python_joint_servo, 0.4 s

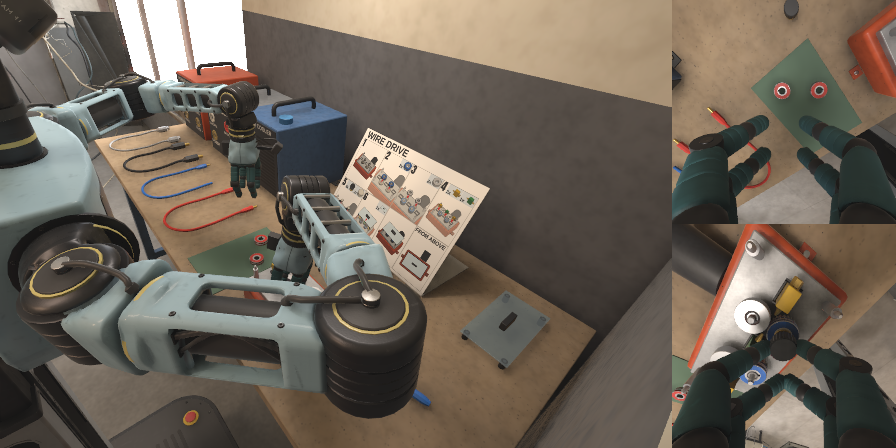R joints 100 57 -103 127 -81 80 34, 354 -155 945, -10 10 -99, -82 -57 3, 18, tips 18 -17 130, 19 17 130, -19 5 126, -19 -5 126. L joints 91 45 -82 110 -87 98 -65, 438 151 1001, 0 0 -100, -64 -77 0, 28, tips 19 22 131, 19 -22 131, -19 -21 131, -19 22 131. Torso joints 685. Base. Camera 92 -562 1456, 55 60 -58, 76 -65 6
right.servo_j([1.748, 0.994, -1.790, 2.221, -1.409, 1.399, 0.593])
right.gripper.move(0.018)
right.move_thumb(0.018, -0.017, 0.130)
right.move_index(0.019, 0.017, 0.130)
right.move_middle(-0.019, 0.005, 0.126)
right.move_ring(-0.019, -0.005, 0.126)
left.servo_j([1.589, 0.791, -1.436, 1.924, -1.514, 1.705, -1.128])
left.gripper.move(0.028)
left.move_thumb(0.019, 0.022, 0.131)
left.move_index(0.019, -0.022, 0.131)
left.move_middle(-0.019, -0.021, 0.131)
left.move_ring(-0.019, 0.022, 0.131)
torso.move(0.685)
base.move(0.000, 0.000, 0.000)

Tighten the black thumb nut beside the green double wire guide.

right.servo_j([1.765, 1.020, -1.811, 2.237, -1.439, 1.347, 0.984])
right.gripper.move(0.003)
right.move_thumb(0.019, 0.009, 0.118)
right.move_index(0.017, -0.021, 0.107)
right.move_middle(-0.019, -0.019, 0.110)
right.move_ring(-0.019, 0.019, 0.110)
left.servo_j([1.587, 0.790, -1.438, 1.926, -1.517, 1.702, -1.126])
left.move_index(0.019, -0.023, 0.131)
left.move_middle(-0.019, -0.021, 0.130)
left.move_ring(-0.019, 0.021, 0.131)
torso.move(0.686)
